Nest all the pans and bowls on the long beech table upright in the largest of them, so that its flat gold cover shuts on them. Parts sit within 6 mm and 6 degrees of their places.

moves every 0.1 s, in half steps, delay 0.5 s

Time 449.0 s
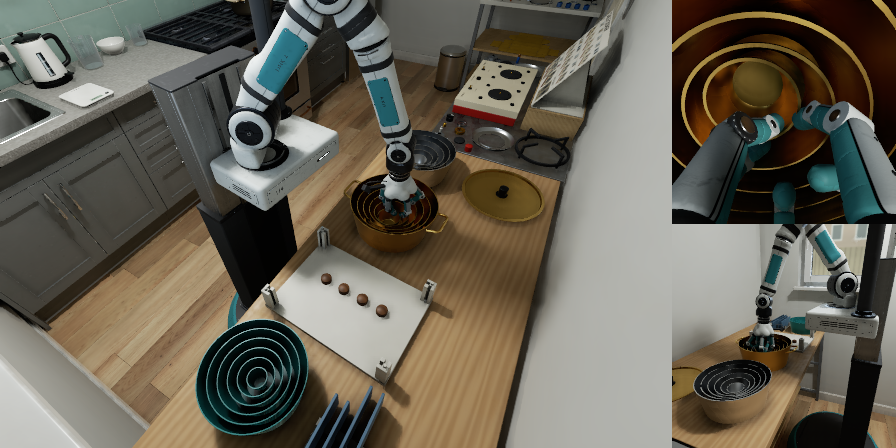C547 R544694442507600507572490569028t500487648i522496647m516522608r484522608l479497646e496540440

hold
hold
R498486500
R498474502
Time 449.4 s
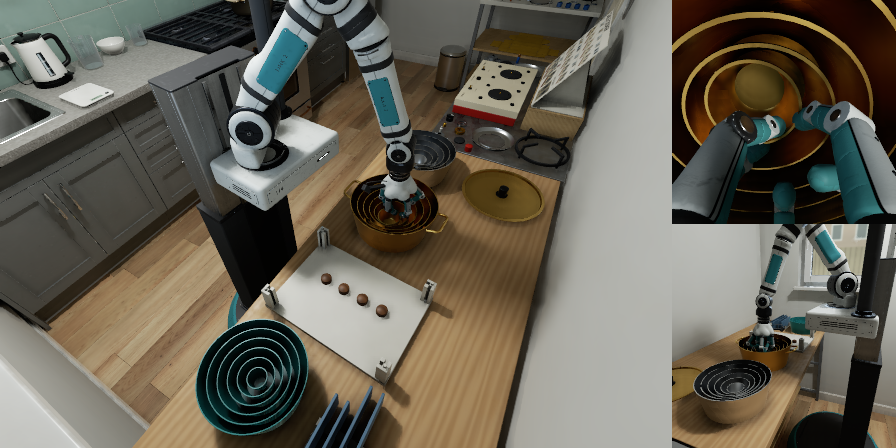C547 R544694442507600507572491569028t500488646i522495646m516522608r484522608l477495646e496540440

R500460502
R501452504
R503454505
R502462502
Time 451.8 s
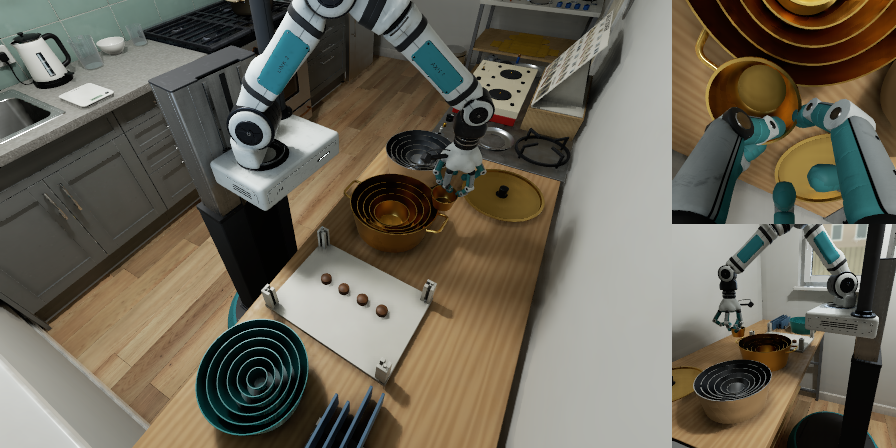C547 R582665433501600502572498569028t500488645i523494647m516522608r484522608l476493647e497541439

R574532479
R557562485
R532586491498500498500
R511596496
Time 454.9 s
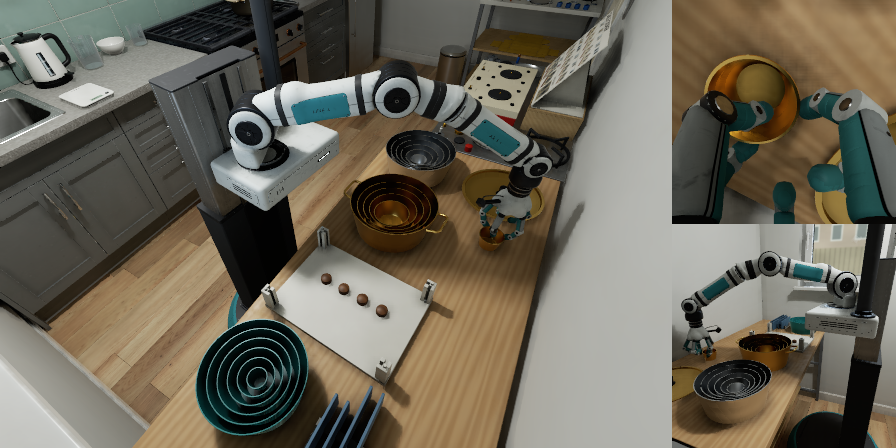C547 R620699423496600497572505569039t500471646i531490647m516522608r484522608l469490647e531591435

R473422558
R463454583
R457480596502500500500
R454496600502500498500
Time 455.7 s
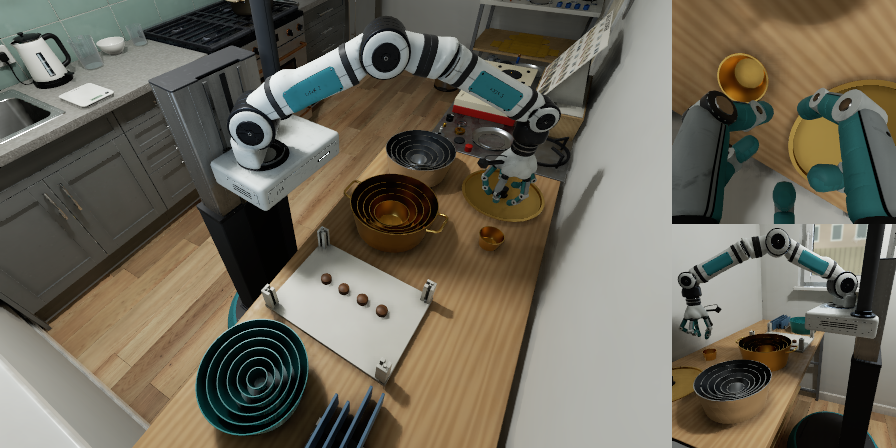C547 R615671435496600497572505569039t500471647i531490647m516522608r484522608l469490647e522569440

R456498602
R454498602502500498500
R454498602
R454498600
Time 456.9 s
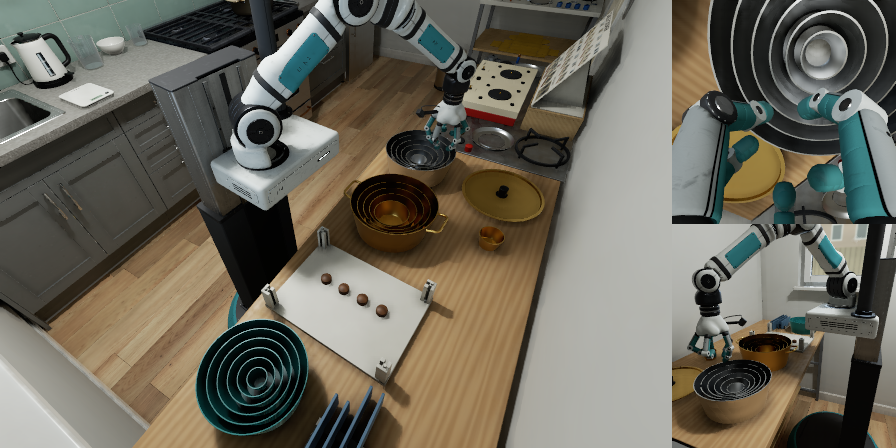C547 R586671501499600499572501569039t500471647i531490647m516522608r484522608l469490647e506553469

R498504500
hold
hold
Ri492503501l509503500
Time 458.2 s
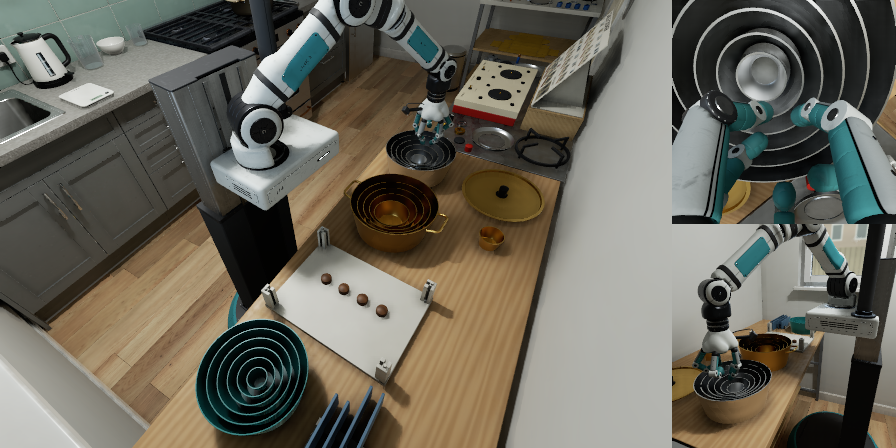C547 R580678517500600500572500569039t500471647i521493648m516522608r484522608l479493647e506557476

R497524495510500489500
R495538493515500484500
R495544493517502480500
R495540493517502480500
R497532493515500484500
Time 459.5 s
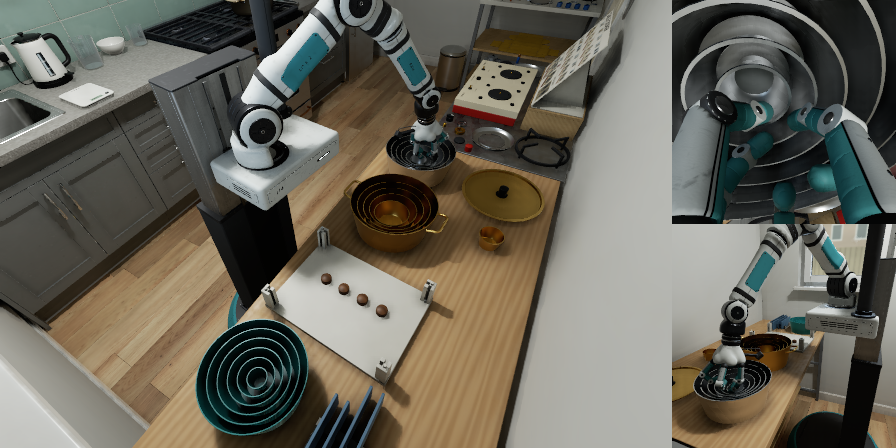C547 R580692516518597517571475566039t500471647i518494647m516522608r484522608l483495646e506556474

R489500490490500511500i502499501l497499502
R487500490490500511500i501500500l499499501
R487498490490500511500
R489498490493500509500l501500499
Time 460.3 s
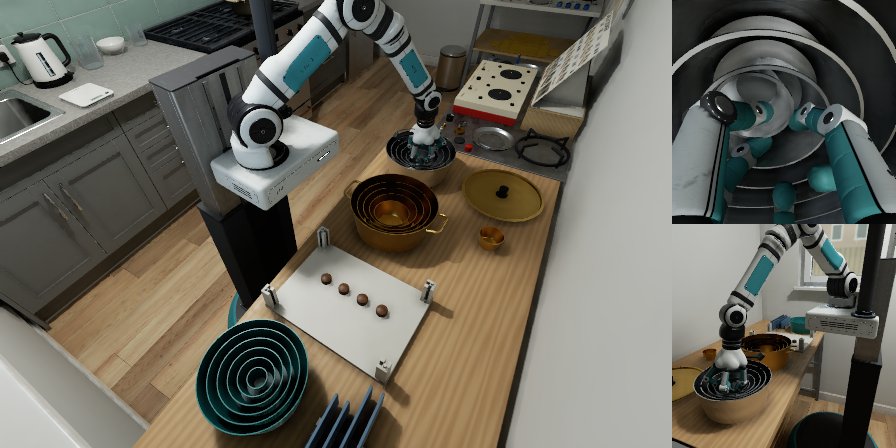C547 R576696513510599510572486568039t500471647i518494647m516522608r484522608l482494648e508558475

Rt500511500
Rt500511502
Rt500512501
Rt500509499
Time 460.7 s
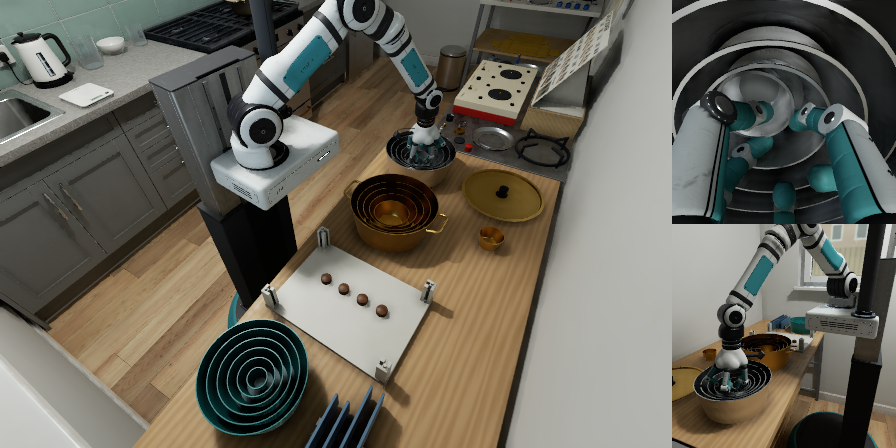C547 R576696512508599507572490568039t500471647i518495647m516522608r484522608l483494647e508559476

Rt500511497i499499500
Rt500514495
Rt500516494i498496500l501498500
Rt500516492i498494501l502495500
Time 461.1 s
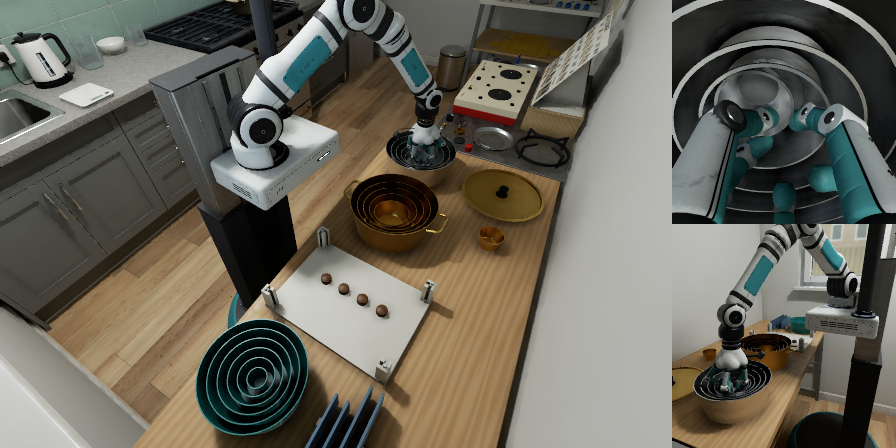C547 R576696512508599507572490568033t500480648i518495646m516522608r484522608l483494647e508559476

Rt500515491i497490501l502491500
Rt500514490i497487501l503487500
hold
hold
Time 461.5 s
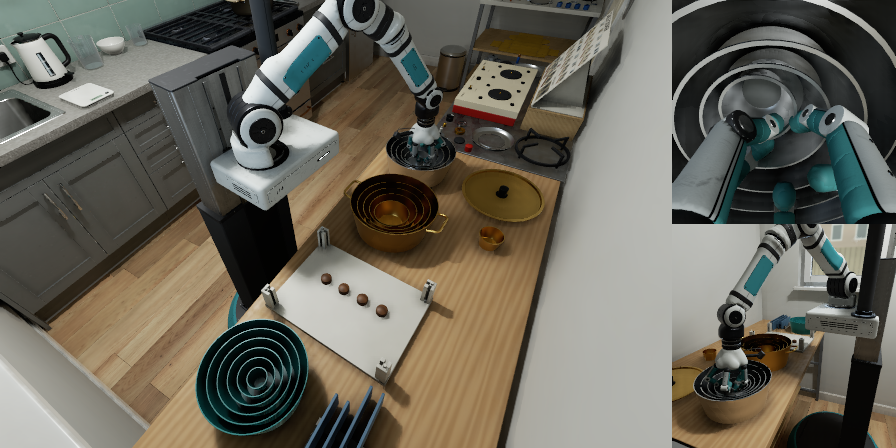C547 R575696512508599507572490568029t500487648i518497646m516522608r484522608l482497646e508559476

R498488500
R498476500
R500462502
R501452504
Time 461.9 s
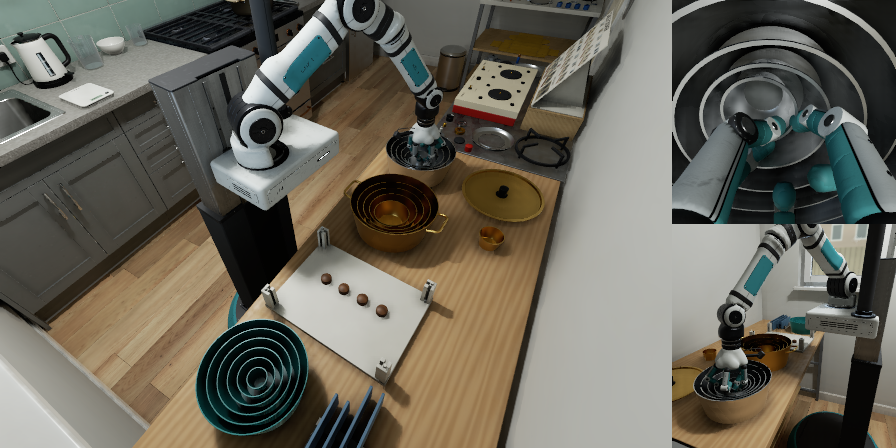C547 R576695512508600507572490568028t500488647i518496648m516522608r484522608l482497646e508559476

R503450505
R504460503
R500476500
hold
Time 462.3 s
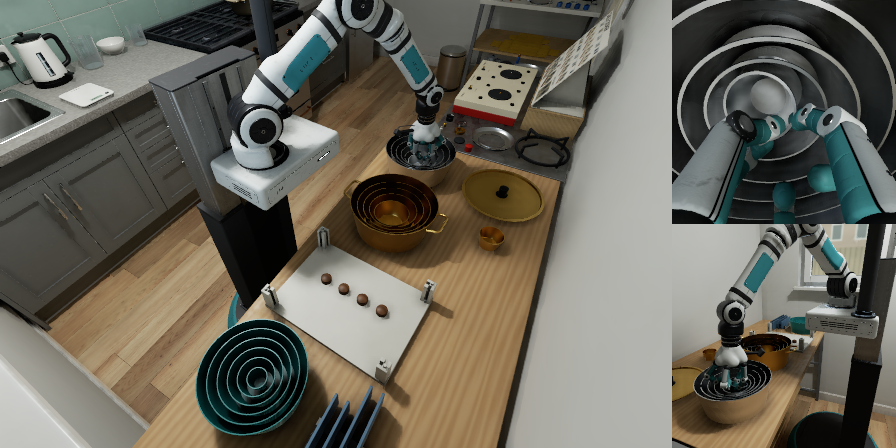C547 R576692512507600507572490568028t500488647i518495648m516522608r484522608l482496646e507557475

R498498500
hold
R498494500
R498474500
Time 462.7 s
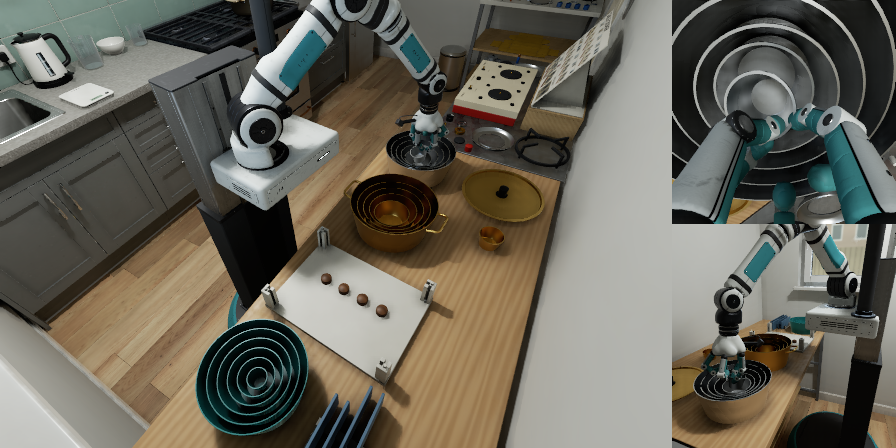C547 R577683513508599507572490568028t500488647i518495648m516522608r484522608l482496646e504553474

R499450496
R505430481
R514424462500500502500
R528442436497500506500
R538470415493500507500
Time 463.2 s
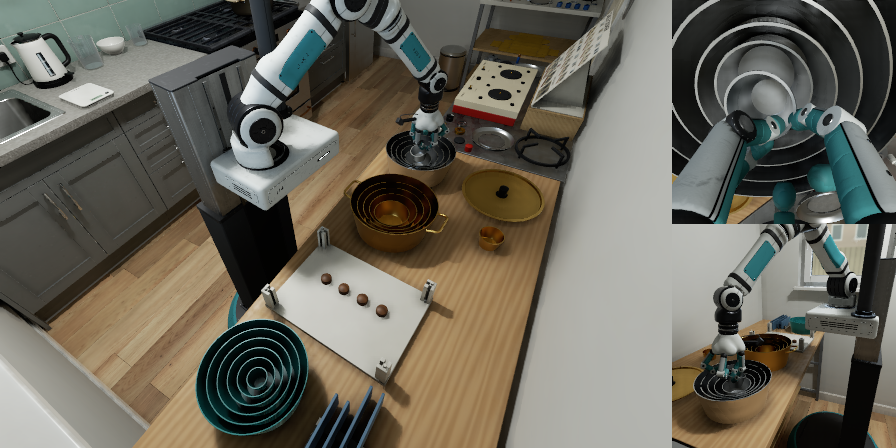C547 R577682513508599507572490568028t500488647i518495648m516522608r484522608l482496646e503553474

R543490404491500509500
R544496402493500509500
R542498399493500507500
R542498399493500505500
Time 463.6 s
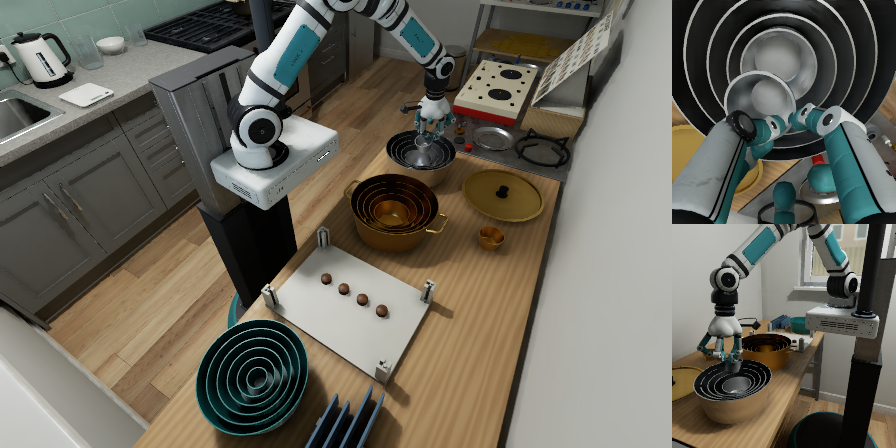C547 R579668507507600507572490568028t500488647i518495648m516522608r484522608l482496646e499547469

R542498401491500505500
R541498403491500507500
R541498403493500507500
R542496401493500505500
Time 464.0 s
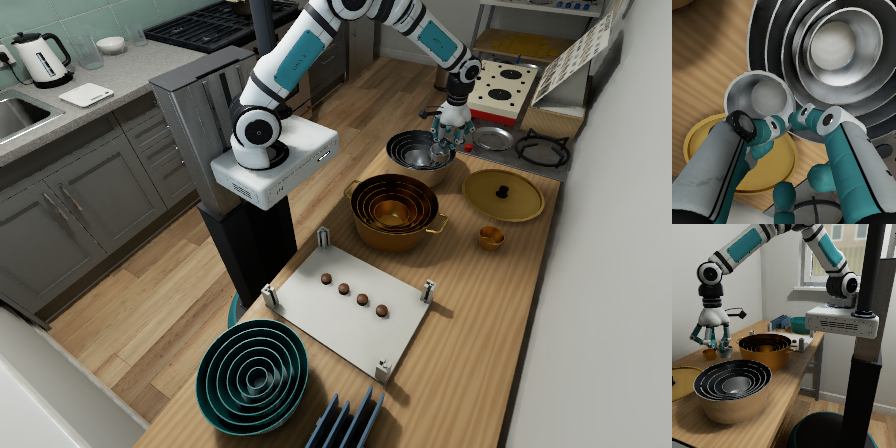C547 R589666487500600501573499569028t500488647i518495648m516522608r484522608l482496646e504549462

R542496401493500505500
R542498401493500505500
R542500401491502507500
R542500401491500507500
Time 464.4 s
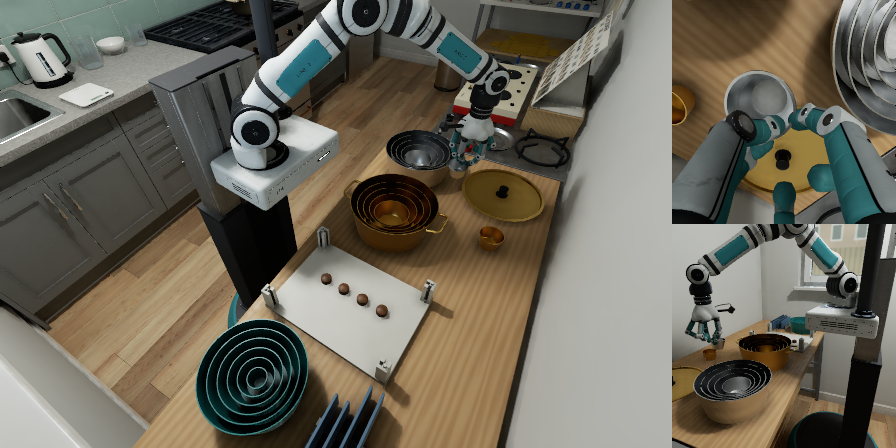C547 R599666465496600496573506569028t500488647i518495648m516522608r484522608l482495647e511554455

R539514407493500505500
R536532414493500505500
R523564441
R511588469
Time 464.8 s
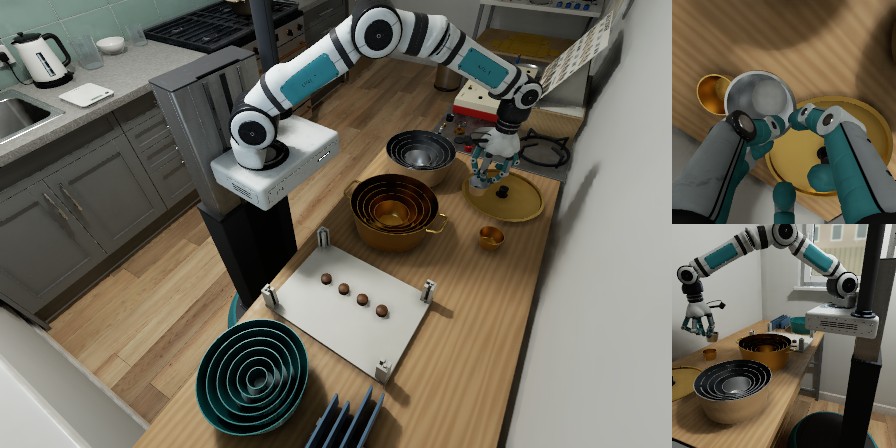C547 R608666444491599491572513568028t500488647i518495648m516522608r484522608l482495647e519563447

R502590488
R498578498
R498556502
R496538501
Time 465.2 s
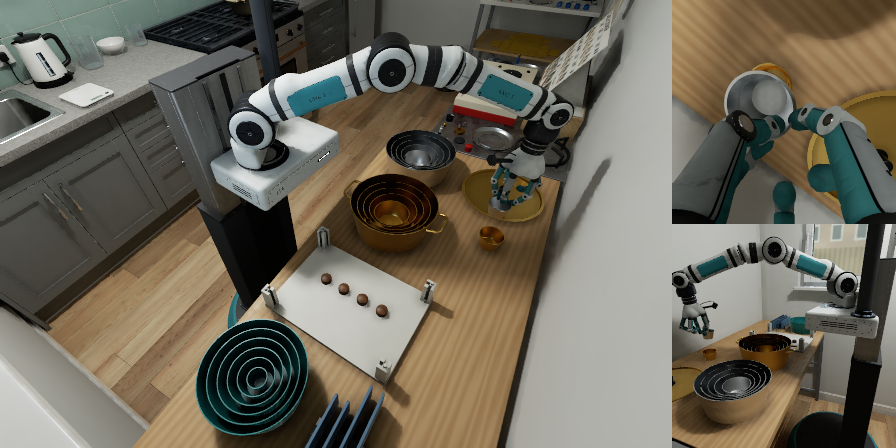C547 R617671424486598486572520567028t500488647i518495648m516522608r484522608l482495647e527578439

R496524501
R496518499
R498508500
hold
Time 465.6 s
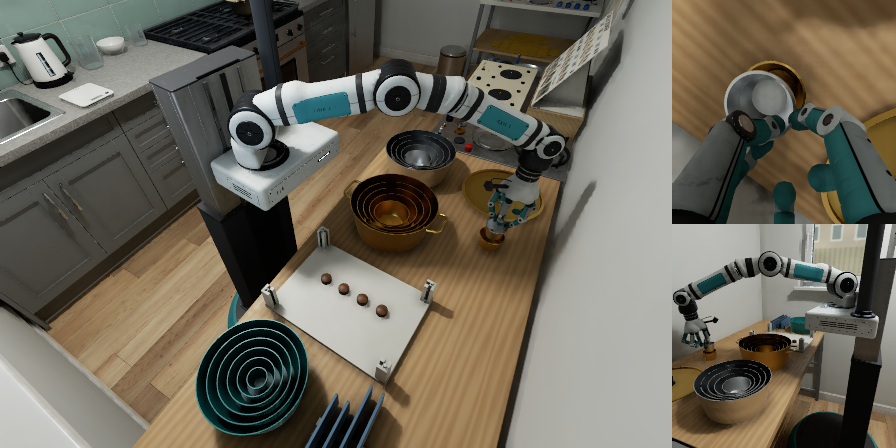C547 R618690422486598486572520567028t500488647i518495648m516522608r484522608l482495647e531592437

R496502499t500501500i498499498l501498500
R496502499498500500500i498498497l502497500
Ri498496497l503496500
Rt500503498i497495497l504495499
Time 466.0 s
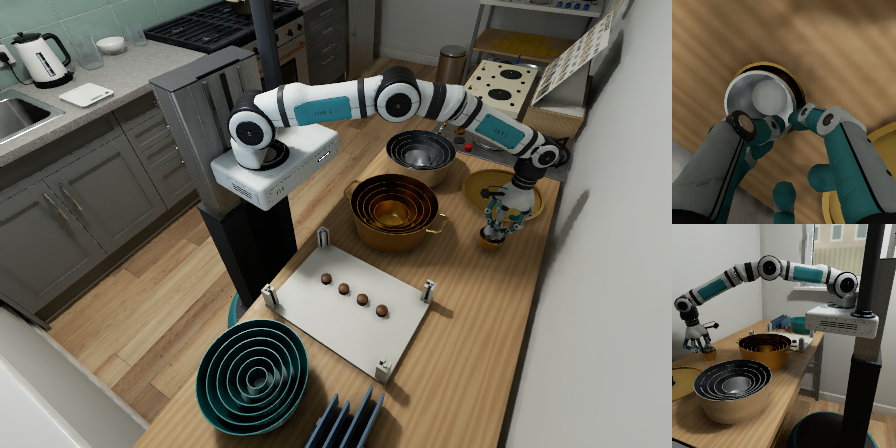C547 R618695422486598486572520567028t500488647i518495648m516522608r484522608l482495647e532596437

Rt500492499i507495499l493494500
Rt500490498l493496499
Rt500490498i508498499l492498499
Rt500488498i511499501l491501499
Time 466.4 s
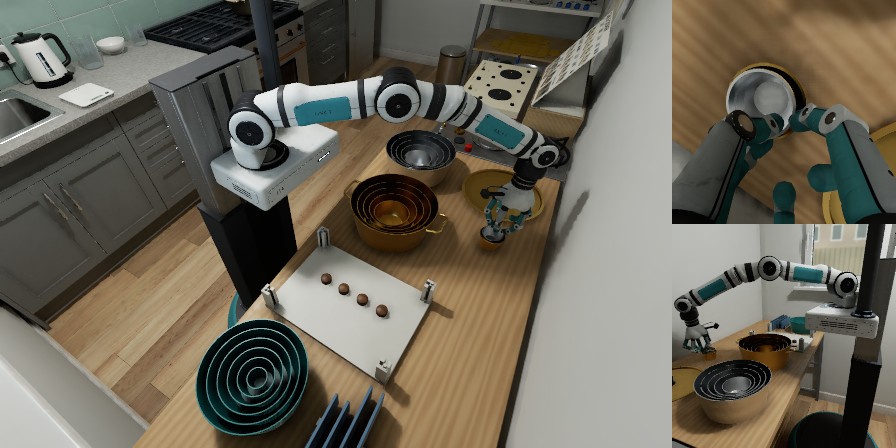C547 R618695422486598485572520567029t500486648i518496646m516522608r484522608l482495647e532596437

Rt500491501i507500501l493500501
Rt500497501i504500502l496500501
Rt500501501i500499502l499499501
Rt500503500
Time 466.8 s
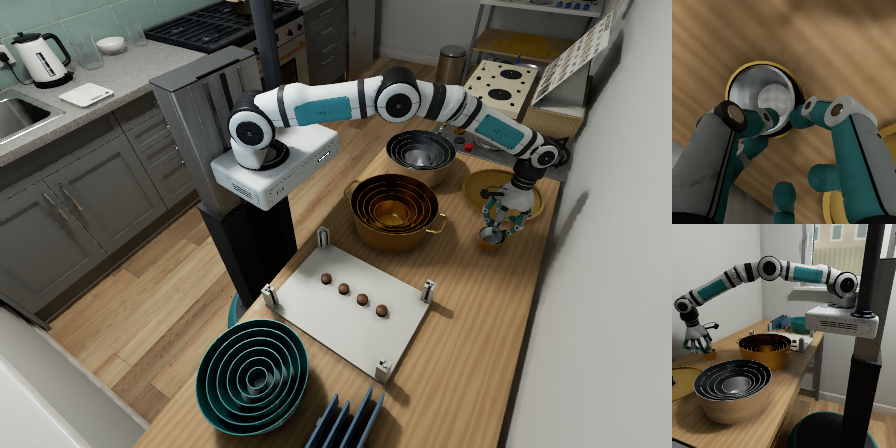C547 R618696422486598485572520567035t500478647i523492644m516522608r484522608l478491646e532596438

hold
hold
hold
hold
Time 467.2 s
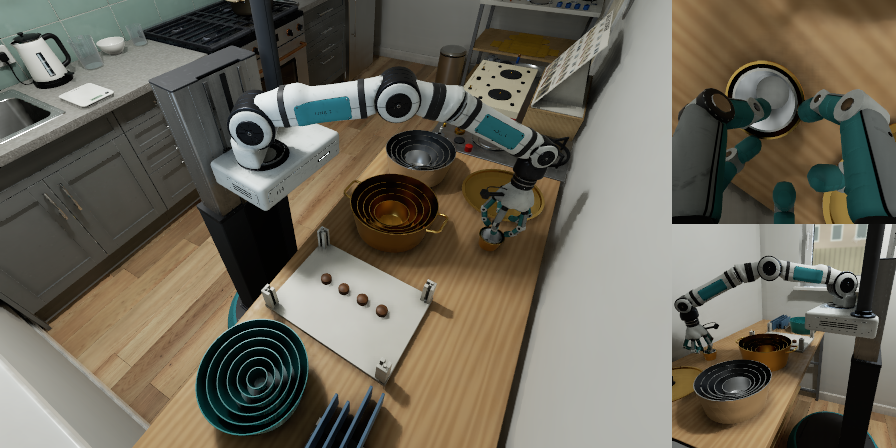C547 R618696422486598485572520567041t500469647i530491645m516522608r484522608l471491646e532596438

hold
R496496501
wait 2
R496498499
R496492499
R496468499
R496436499
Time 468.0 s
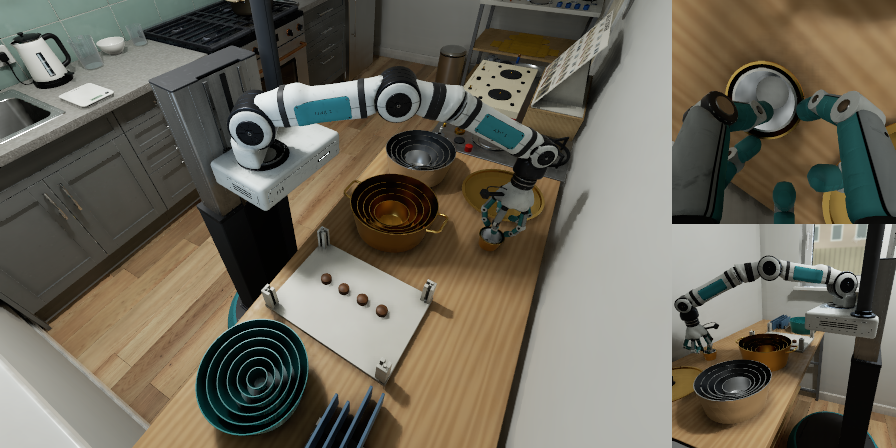C547 R618696422486598485572520567039t500471647i530490647m516522608r484522608l471491646e532596438

R492410497
R483402491
R457416475502500500500
R431440461502500498500
R413466450502500498500
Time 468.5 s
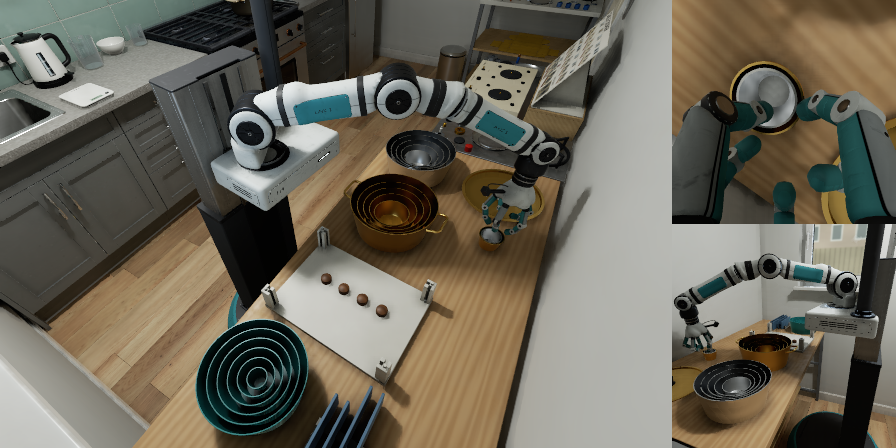C547 R618691422486598485572520567039t500471647i530490647m516522608r484522608l471491646e532594438

R407486445502500498500
R406496443502502498500
R405498445502502498500
R405498445502500498500
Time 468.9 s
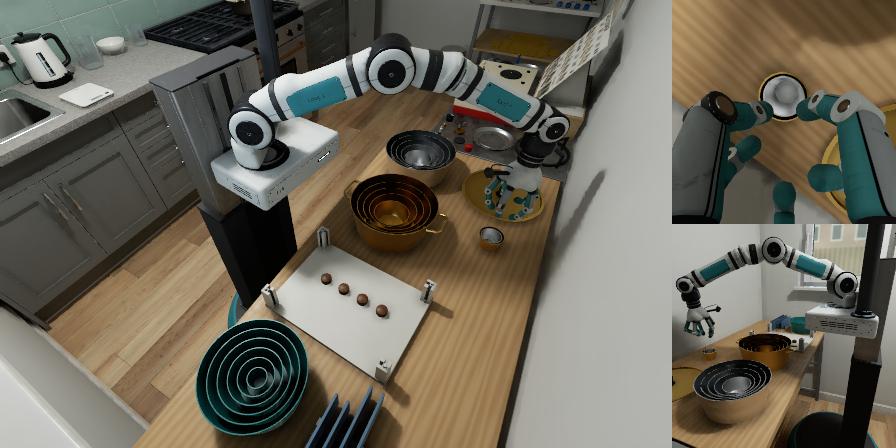C547 R612673418487598486572519567039t500471647i530490647m516522608r484522608l471491646e527578437

R405498445
R403496444502500500500
R403496444502500498500
R406498443502500498500
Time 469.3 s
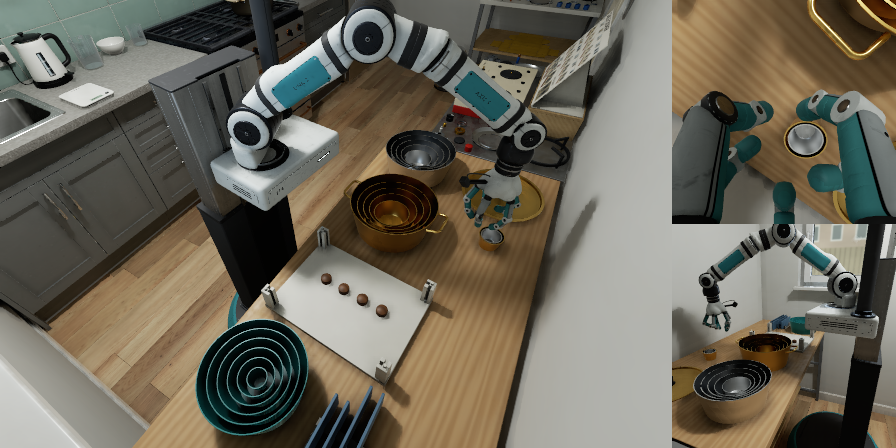C547 R593671406489599487572517567039t500471647i530490647m516522608r484522608l471491646e515559431

R405498445502500498500
R405498445
R405498445502500498500
R405498445
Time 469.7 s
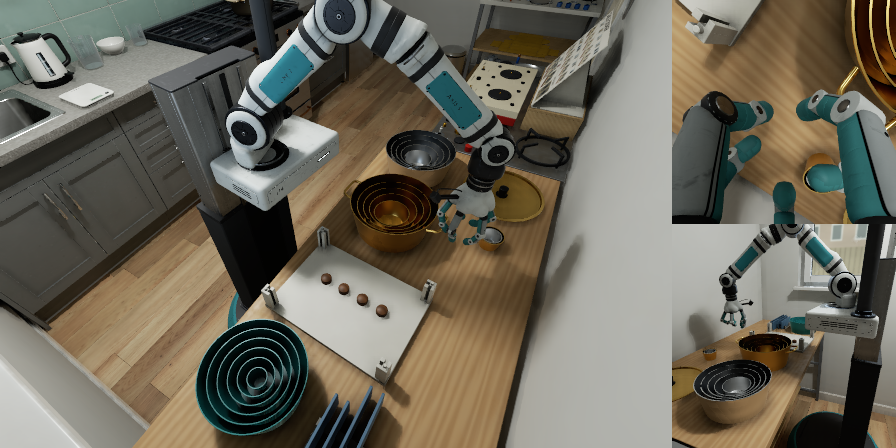C547 R573671394490599489572515567039t500471647i530490647m516522608r484522608l471491646e503548426

R406498443502500498500
R406498443
R403498444502500498500
R405498445
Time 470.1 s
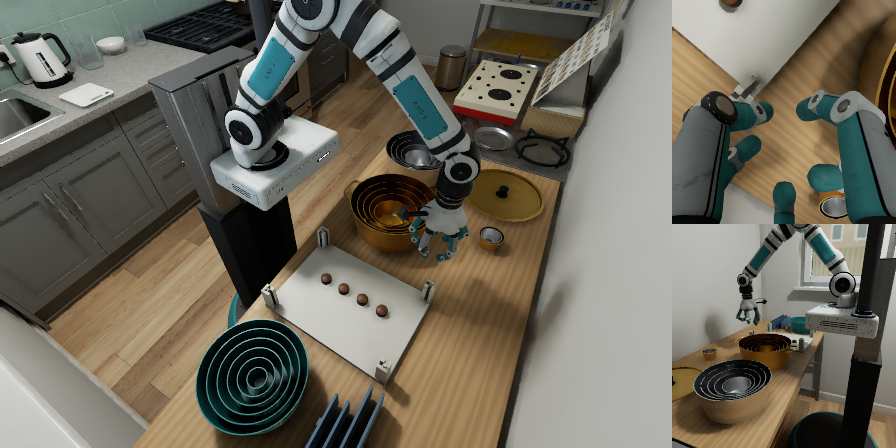C547 R553671382492599491573512568039t500471647i530490647m516522608r484522608l471491646e492540422

R405498445500502498500
R405498445502502498500
R405498445
R406498443500500500500
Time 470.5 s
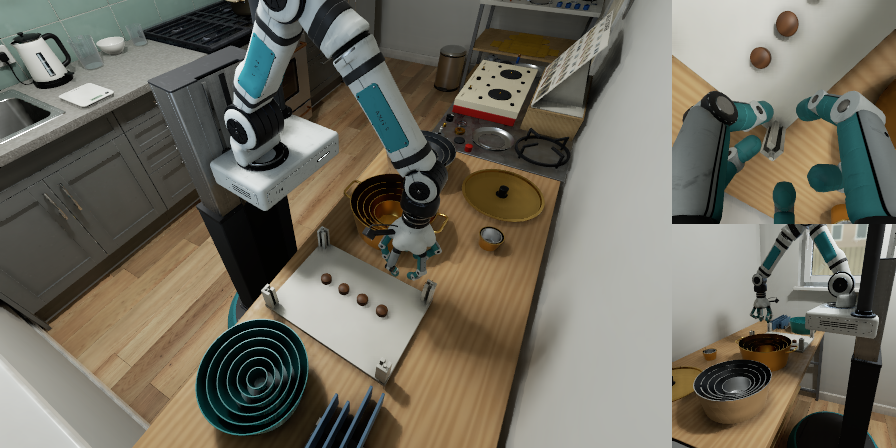C547 R533671370494600493573509568039t500471647i530490647m516522608r484522608l471491646e481536417

R405498445500500498500
R405498445502500498500
R405498445502500498500
R405500445
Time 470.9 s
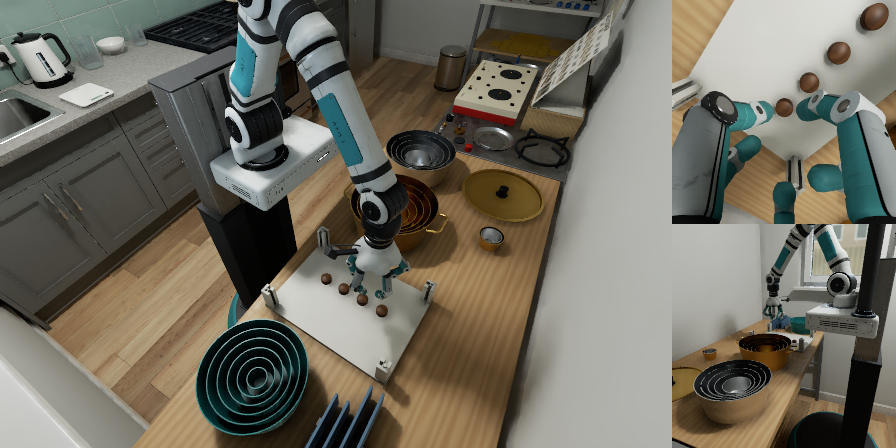C547 R513671357496600495573506568039t500471647i530490647m516522608r484522608l471491646e472534414

R405500445500500500500
R407498445502500498500
R407498445
R405498445500500498500
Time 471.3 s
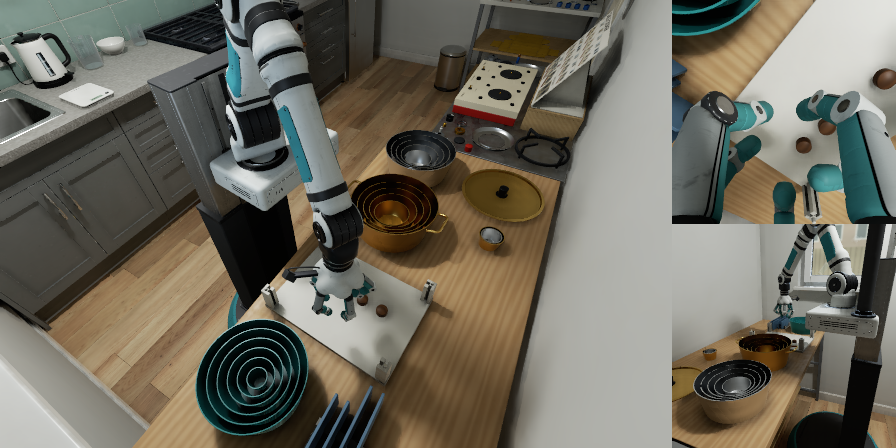C547 R493671345497600497573504568039t500471647i530490647m516522608r484522608l471491646e464533409

R409502447
R426518458502500500500
R444534469502500500500
R468536483
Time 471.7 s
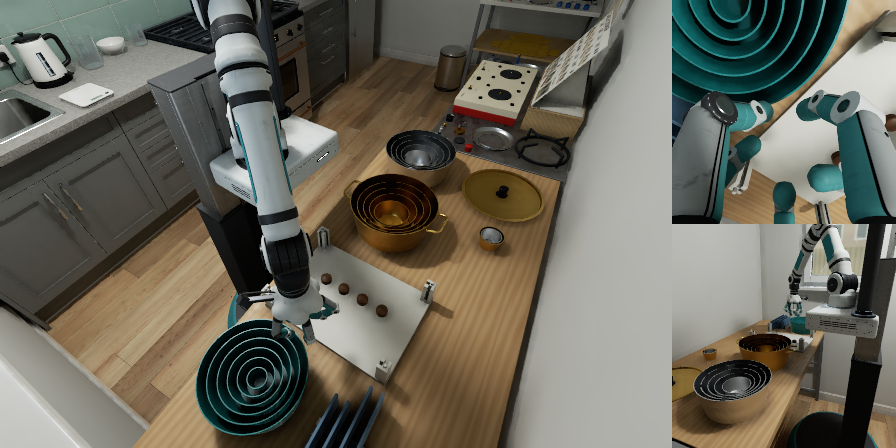C547 R473671333499600499573501568039t500471647i530490647m516522608r484522608l471491646e457535403

R488528496
R498514502
hold
R500498502
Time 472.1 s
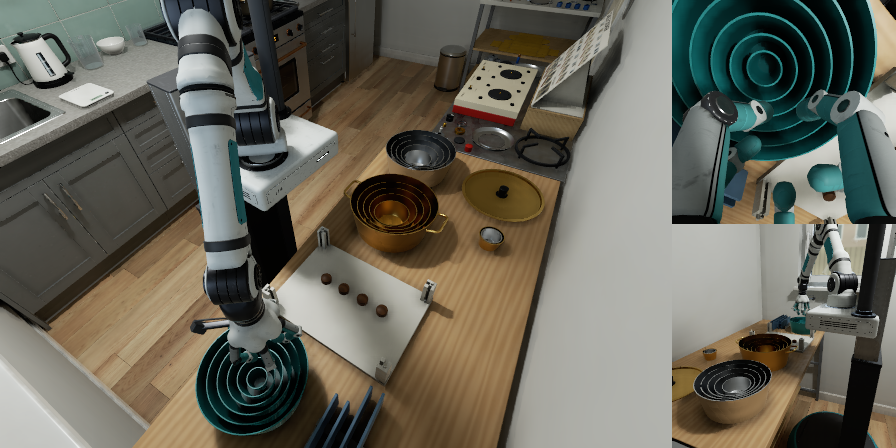C547 R456674322500600501573499568039t500471647i530490647m516522608r484522608l471491646e450538395

hold
hold
hold
R501498504
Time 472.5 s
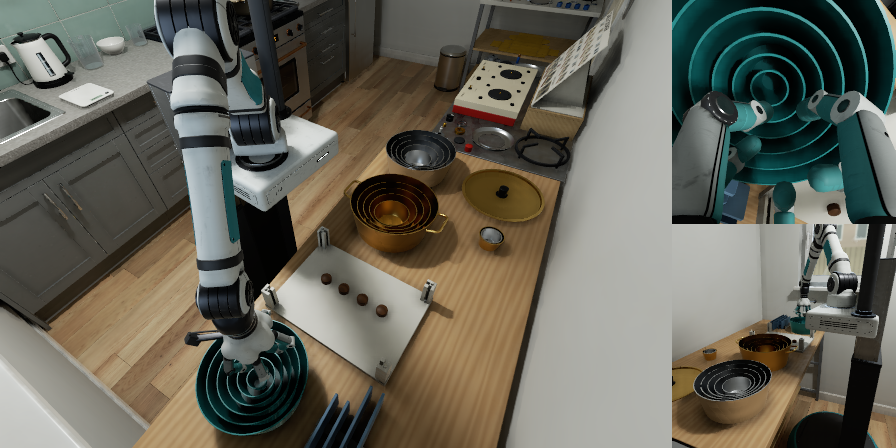C547 R453679320500600500573500568039t500471647i530490647m516522608r484522608l471491646e449542390

R503498505
hold
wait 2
Ri492502501l508502501
hold
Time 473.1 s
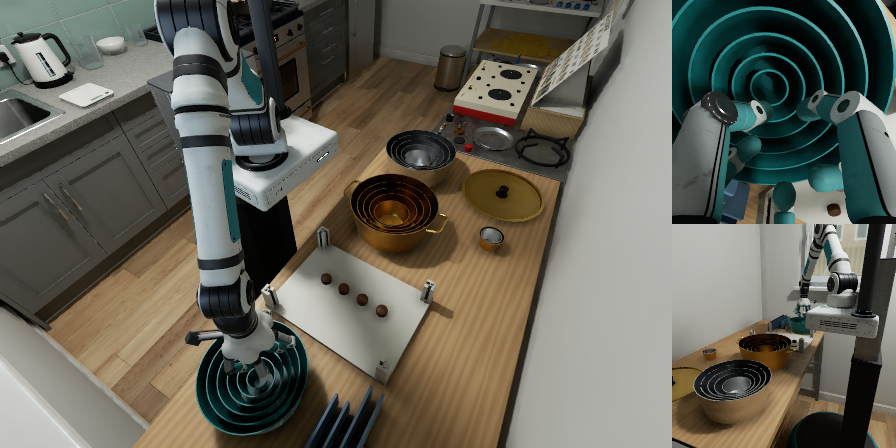C547 R453679321500600500573500568039t500471647i530490647m516522608r484522608l471491646e449542390

Ri492503501l508502501
Ri492503500l508502500
Ri491503499l509503499
hold
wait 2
